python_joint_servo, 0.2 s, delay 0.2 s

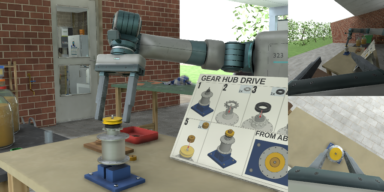R joints 102 52 -93 93 -94 79 33, 718 -353 172, 34 4 -94, 14 -99 0, 70. L joints 43 42 8 87 -67 88 -42, 653 355 301, 35 -93 -10, -93 -35 4, 128. Torso joints 603. Base. Camera 1398 176 333, -84 -53 -12, -53 85 -1
right.servo_j([1.778, 0.914, -1.615, 1.625, -1.635, 1.388, 0.582])
right.gripper.move(0.070)
left.servo_j([0.756, 0.730, 0.132, 1.514, -1.169, 1.529, -0.733])
left.gripper.move(0.128)
torso.move(0.603)
base.move(0.000, 0.000, 0.000)

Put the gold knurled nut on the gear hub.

right.servo_j([1.813, 0.906, -1.599, 1.604, -1.602, 1.436, 0.548])
left.servo_j([0.756, 0.730, 0.133, 1.515, -1.169, 1.529, -0.733])
